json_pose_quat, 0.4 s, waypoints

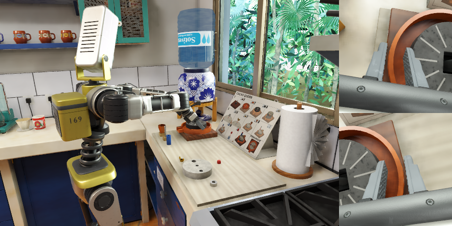R 633 -9 89, 59 -24 -77, -36 -93 1, 27. L 689 156 89, 60 -22 -77, -36 -93 -1, 26. Base. Camera -217 -970 531, 53 81 -27, 83 -55 -4
{"right": {"position": [0.633, -0.009, 0.089], "rotation": [0.067, 0.924, -0.173, 0.334], "gripper": 0.027}, "left": {"position": [0.689, 0.156, 0.089], "rotation": [0.056, 0.925, -0.173, 0.334], "gripper": 0.026}, "base": [0.000, 0.000, 0.000]}

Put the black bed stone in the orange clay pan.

{"right": {"position": [0.632, 0.004, 0.091], "rotation": [0.047, 0.925, -0.166, 0.339], "gripper": 0.031}, "left": {"position": [0.682, 0.138, 0.090], "rotation": [0.078, 0.921, -0.184, 0.335], "gripper": 0.030}}
